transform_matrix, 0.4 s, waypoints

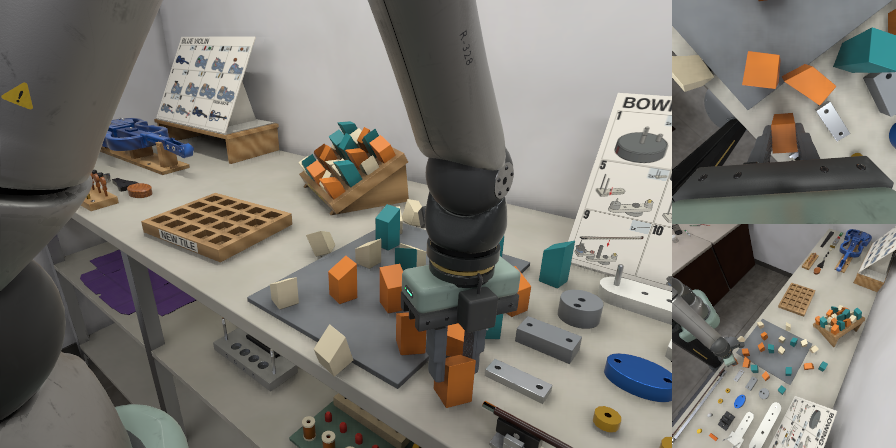R 80 -395 45, 0 0 -100, -12 -99 0, 31. Base. Camera -256 -128 406, 85 -34 -41, -38 -92 -4
matrix: 0.992 -0.123 0.000 0.080 -0.123 -0.992 -0.004 -0.395 0.000 0.004 -1.000 0.045; gripper: 0.031
base: 0.000 0.000 0.000

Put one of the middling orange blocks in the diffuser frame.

matrix: 0.992 -0.123 0.000 0.080 -0.123 -0.992 -0.005 -0.395 0.000 0.005 -1.000 0.101; gripper: 0.021
